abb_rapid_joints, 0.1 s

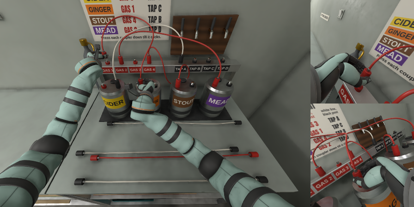R joints 61 3 -36 89 -7 -87 156, 663 51 221, 77 57 -28, 61 -79 8, 14, tips 21 27 104, 18 55 106, 4 52 104. L joints 64 29 -8 78 7 -62 134, 803 247 301, 89 -38 -23, -41 -91 -6, 17, tips 13 -23 104, 18 -53 105, 3 -52 106. Torso joints 176. Base. Head 0 32. Camera 212 -20 535, 71 1 -71, 0 -100 -1
T_ROB_R: MoveAbsJ [60.5,2.6,-36.4,89.4,-7.1,-87.2,156.3], vmax, fine, tool0;
T_ROB_R: g_MoveTo 14.4;
T_ROB_R: Set_thumb [20.6,26.8,103.6];
T_ROB_R: Set_index [18.2,55.3,106.0];
T_ROB_R: Set_middle [3.9,52.3,104.0];
T_ROB_L: MoveAbsJ [63.5,28.6,-7.6,77.8,7.4,-62.3,134.3], vmax, fine, tool0;
T_ROB_L: g_MoveTo 17.4;
T_ROB_L: Set_thumb [12.9,-22.7,104.3];
T_ROB_L: Set_index [18.2,-53.1,105.3];
T_ROB_L: Set_middle [3.2,-52.4,106.1];
Set_torso [176.4];
Set_base [0.0,0.0,0.0];
Set_head [0.0,31.9];

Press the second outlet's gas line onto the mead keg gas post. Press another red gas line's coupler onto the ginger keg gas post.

T_ROB_R: MoveAbsJ [60.6,3.0,-37.6,88.0,-6.9,-86.7,157.8], vmax, fine, tool0;
T_ROB_R: g_MoveTo 0.2;
T_ROB_R: Set_thumb [18.6,57.4,88.3];
T_ROB_R: Set_index [16.8,29.4,94.4];
T_ROB_R: Set_middle [3.9,43.7,100.3];
T_ROB_L: MoveAbsJ [63.8,28.6,-7.7,77.2,7.3,-61.8,134.3], vmax, fine, tool0;
T_ROB_L: g_MoveTo 2.6;
T_ROB_L: Set_thumb [13.3,-36.7,100.3];
T_ROB_L: Set_index [17.8,-45.9,103.1];
T_ROB_L: Set_middle [3.4,-46.2,103.8];
Set_base [-0.1,0.1,0.0];
Set_head [-0.1,31.9];
